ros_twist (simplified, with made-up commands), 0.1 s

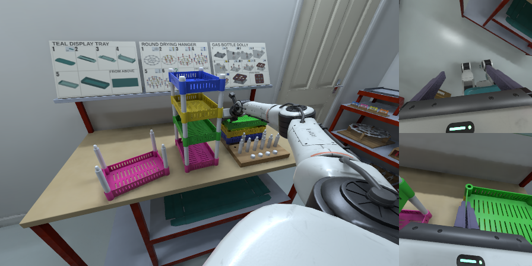R 554 -832 135, 65 -45 -61, -57 -82 0, 3. L 282 117 232, 0 0 -100, 0 -100 0, 128. Base. Head -51 30. Camera 128 -71 530, 55 -67 -50, -77 -63 0

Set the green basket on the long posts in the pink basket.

right_twist: {linear: {x: -0.002, y: 0.003, z: 0.114}, angular: {x: 0.03, y: -0.01, z: 0.00}}
right_gripper: {position: 0.000}
left_twist: {linear: {x: 0.000, y: 0.000, z: 0.000}, angular: {x: 0.00, y: 0.00, z: 0.00}}
left_gripper: {position: 0.128}
cmd_vel: {linear: {x: 0.000, y: 0.000}, angular: {z: 0.00}}
head: {pan: 0.00, tilt: 0.00}
